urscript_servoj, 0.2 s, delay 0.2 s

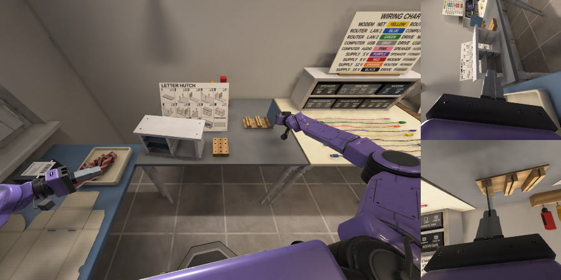R joints 86 64 73 69 54 23 -142, 709 -527 117, 81 -14 -57, 18 98 1, 3. L joints 132 105 37 103 -10 -64 18, 474 369 179, 48 -82 -31, -15 27 -95, 0. Torso joints 747. Base. Head -10 48. Camera 128 -14 662, 66 -12 -74, -17 -98 0
servoj([1.5072, 1.1156, 1.2785, 1.2084, 0.9354, 0.4066, -2.4838]) # right
rq_move(247) # right
servoj([2.2972, 1.8301, 0.6456, 1.7917, -0.1819, -1.1197, 0.3140]) # left
rq_move(255) # left
set_torso([0.747])
set_base([0.000, 0.000, 0.0000])
set_head([-0.1758, 0.8388])

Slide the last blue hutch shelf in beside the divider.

servoj([1.5072, 1.3731, 1.3101, 1.5435, 0.8884, 0.3599, -2.2690]) # right
rq_move(255) # right
rq_move(254) # left
set_base([0.000, 0.000, -0.0003])
